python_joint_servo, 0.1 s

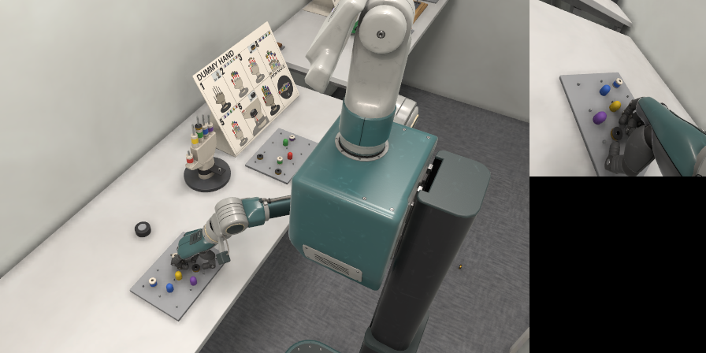R joints 7 20 -46 104 8 -58 18, 415 32 768, 0 0 -100, 84 54 0, 19, tips 17 23 106, 17 71 108, 6 43 74, -10 40 66, -21 39 59. Torso joints 778. Base. Camera -84 523 1809, 35 -60 -71, -86 -50 0
arm.servo_j([0.125, 0.354, -0.804, 1.820, 0.147, -1.021, 0.314])
arm.gripper.move(0.019)
arm.move_thumb(0.017, 0.023, 0.106)
arm.move_index(0.017, 0.071, 0.108)
arm.move_middle(0.006, 0.043, 0.074)
arm.move_ring(-0.010, 0.040, 0.066)
arm.move_little(-0.021, 0.039, 0.059)
torso.move(0.778)
base.move(0.000, 0.000, 0.000)

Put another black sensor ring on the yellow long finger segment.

arm.servo_j([0.125, 0.353, -0.805, 1.816, 0.146, -1.017, 0.314])
arm.gripper.move(0.018)
arm.move_thumb(0.017, 0.024, 0.106)
arm.move_index(0.017, 0.069, 0.108)
arm.move_little(-0.022, 0.039, 0.059)
